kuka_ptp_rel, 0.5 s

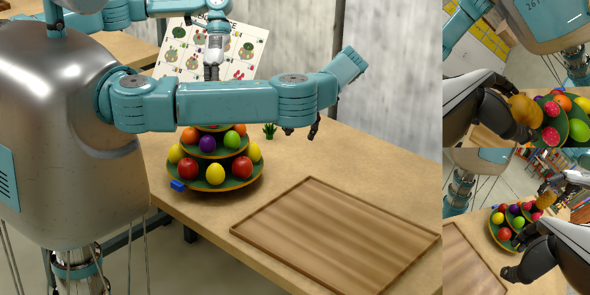R joints 96 53 -100 70 132 -81 -90, 483 -310 1082, -1 0 -100, -21 98 0, 42, tips 15 18 124, 21 75 126, 4 75 125. L joints 95 -1 -85 52 125 -91 -84, 441 -55 1139, 0 0 -100, 77 64 0, 74, tips 16 -2 125, 21 -91 126, 4 -91 126. Torso joints 405. Base. Camera -697 -1176 1897, 62 60 -51, 69 -73 -2

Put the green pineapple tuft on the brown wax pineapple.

R: GRIP(42.2)
L: PTP_REL {A1 1.87, A2 -0.16, A3 1.29, A4 -0.44, A5 0.45, A6 -1.42, A7 1.76}
L: GRIP(76.7)
